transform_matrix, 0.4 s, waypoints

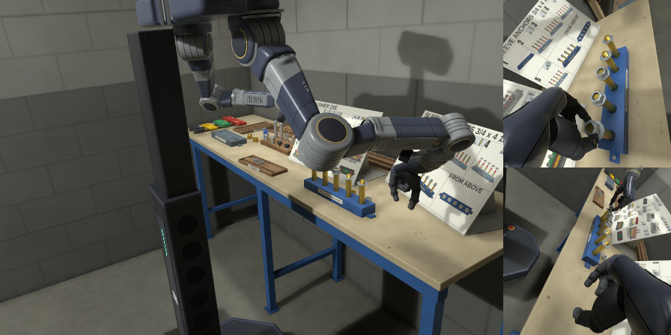R 376 -405 143, 0 0 -100, 14 99 0, 23, tips 16 20 124, 15 73 125, 7 43 74, -10 41 66, -21 39 60. L 438 54 129, 0 1 -100, -56 83 1, 9, tips 15 -30 124, 16 -64 125, 7 -44 65, -10 -41 57, -21 -41 52. Base. Camera -357 -979 595, 43 83 -35, 87 -48 -8
right matrix: -0.990 0.138 0.001 0.376 0.138 0.990 -0.005 -0.405 -0.001 -0.005 -1.000 0.143; gripper: 0.023; thumb: 0.016 0.020 0.124; index: 0.015 0.073 0.125; middle: 0.007 0.043 0.074; ring: -0.010 0.041 0.066; little: -0.021 0.039 0.060
left matrix: -0.828 -0.561 0.002 0.438 -0.561 0.828 0.011 0.054 -0.008 0.008 -1.000 0.129; gripper: 0.009; thumb: 0.015 -0.030 0.124; index: 0.016 -0.064 0.125; middle: 0.007 -0.044 0.065; ring: -0.010 -0.041 0.057; little: -0.021 -0.041 0.052
base: 0.000 0.000 0.000

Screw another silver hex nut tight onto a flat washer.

right matrix: -0.990 0.138 0.001 0.376 0.138 0.990 -0.006 -0.406 -0.002 -0.006 -1.000 0.143
left matrix: -0.994 0.112 -0.003 0.438 0.112 0.994 0.007 0.054 0.004 0.007 -1.000 0.128; gripper: 0.000; thumb: 0.016 -0.041 0.121; index: 0.017 -0.053 0.122; middle: 0.007 -0.045 0.063; little: -0.021 -0.041 0.051
